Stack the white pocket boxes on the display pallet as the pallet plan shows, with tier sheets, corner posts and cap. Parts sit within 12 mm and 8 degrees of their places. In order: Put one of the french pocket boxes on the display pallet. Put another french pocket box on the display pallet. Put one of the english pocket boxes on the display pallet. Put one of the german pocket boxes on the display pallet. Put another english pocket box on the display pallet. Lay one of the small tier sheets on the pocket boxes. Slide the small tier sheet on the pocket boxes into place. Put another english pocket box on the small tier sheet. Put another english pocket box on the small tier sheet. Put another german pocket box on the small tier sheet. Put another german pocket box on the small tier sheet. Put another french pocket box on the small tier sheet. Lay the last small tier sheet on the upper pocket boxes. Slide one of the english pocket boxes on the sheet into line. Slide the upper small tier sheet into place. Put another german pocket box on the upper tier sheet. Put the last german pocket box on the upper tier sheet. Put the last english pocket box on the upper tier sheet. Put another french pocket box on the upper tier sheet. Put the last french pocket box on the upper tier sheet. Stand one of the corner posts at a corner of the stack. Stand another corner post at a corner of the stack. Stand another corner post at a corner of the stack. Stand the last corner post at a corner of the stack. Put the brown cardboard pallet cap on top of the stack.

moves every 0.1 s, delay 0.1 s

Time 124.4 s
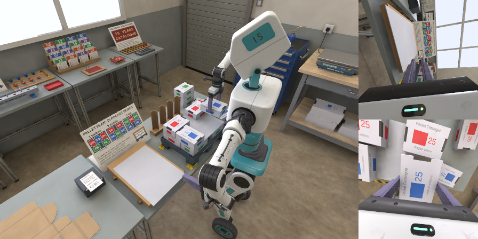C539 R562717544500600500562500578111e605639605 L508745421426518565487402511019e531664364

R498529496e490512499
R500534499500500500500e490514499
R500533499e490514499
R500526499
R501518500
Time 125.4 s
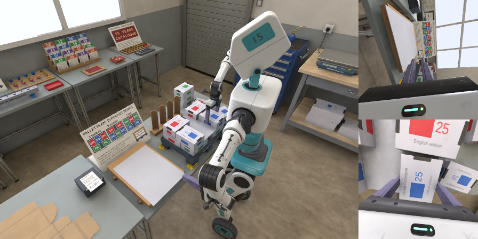C539 R561740542500600500566500575111e597649604 L508745421426518565487402511019e531664364

hold
hold
R500500500500500500510
R500500500500500500504
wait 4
R500495500
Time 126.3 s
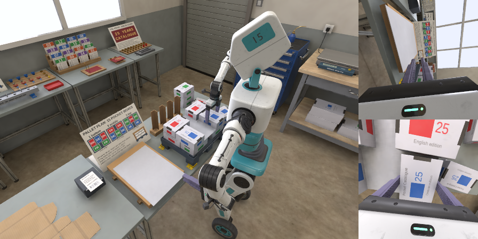C539 R561740542500600500566500575115e597649604 L508745421426518565487402511019e531664364

R500487500
R500479500
R501476500
R501478500
R500483500
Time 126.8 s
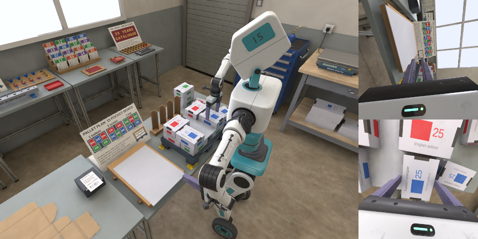C539 R561732542500600500566500575115e599645605 L508745421426518565487402511019e531664364

R500490500
hold
hold
R500500500
hold
B500500504
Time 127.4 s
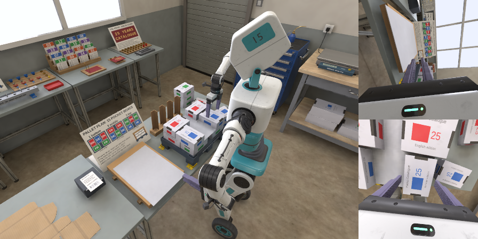C539 R561727542500600500566500575115e600643604 L508745421426518565487402511019e531664364

B500500516
B500500533
L500500499 B500500548
B500500559
L501500499 B500500565
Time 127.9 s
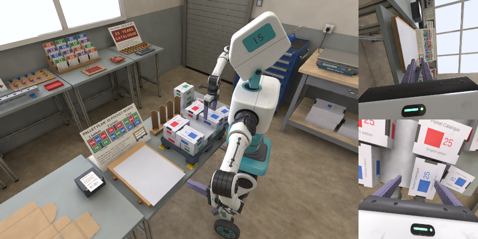C539 R554727536500600500557500582115e588643603 L515745409419518556485402510019e542664357

R499500499 B500500566
B500500562
R500500500 B500500553
B500500540
B500500524
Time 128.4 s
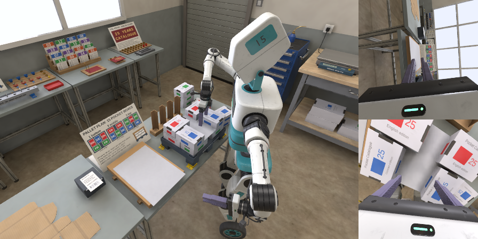C539 R542727521500600500536500593115e559643594 L533745389408518536484402506019e572664344

R500500501 L499500501 B500500509
R501500501
hold
hold
hold
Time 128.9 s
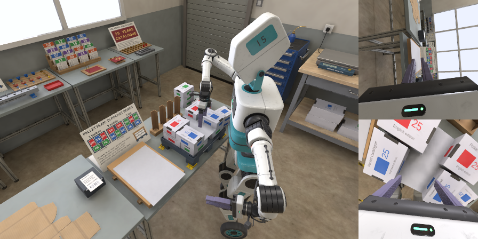C539 R541727520500600500534500594115e554643592 L535745387407518533483402506019e577664342

R498500511500497500500
R495500524500494500500
R493501537500491500500
R491501545500489500503
R490501549500488500500
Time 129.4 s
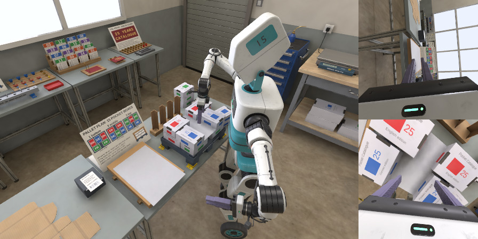C539 R538727532500600499524500597115e562645599 L535745387407518533483402506019e578664342

R489501551501487500500
R489500551501487500500e537507518
R489500551501487500500e535506515
R489500551501487501500e531508511
R489501552501486501500e527508508
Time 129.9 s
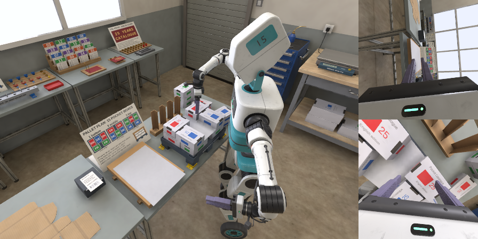C539 R533727560500600499500501600118e584651612 L535745387407518533483402506019e578664342

R489501551501486500500
R490501551501487500500
R490501551501487500500
R489501551501487500500
R489501551501487500500
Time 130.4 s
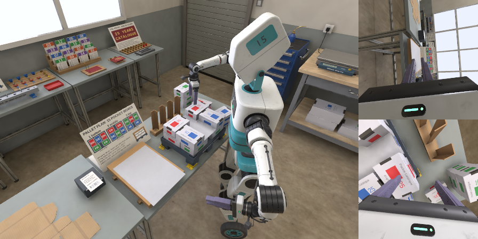C539 R527728588500600500474501597118e597655615 L535745387407518533483402506019e578664342

R489502551500487500503
R489503550500487500500
R489504550501487501500
R489505550501487501500e491496498
R489505551501487501500
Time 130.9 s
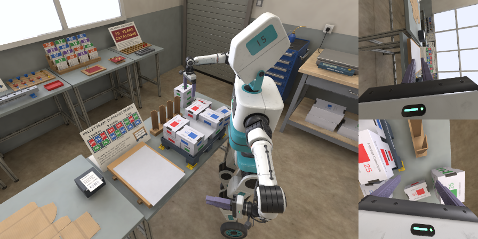C539 R522730616500600499452501587121e597656615 L535745387407518533483402506019e578664342

R488505551502487501500
R489507550502487500500
R488506549501487500500
R488505546501488500503
R490504537501490501500
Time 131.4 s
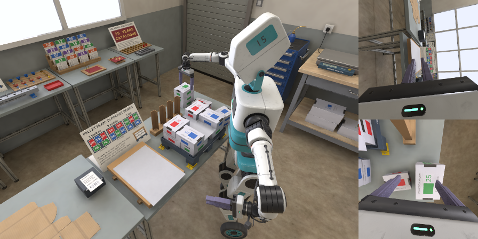C539 R516733644501600499432501573121e585656612 L535745387407518533483402506019e578664342

R493504525501493501500
R496502513
hold
hold
R499500501501500500500
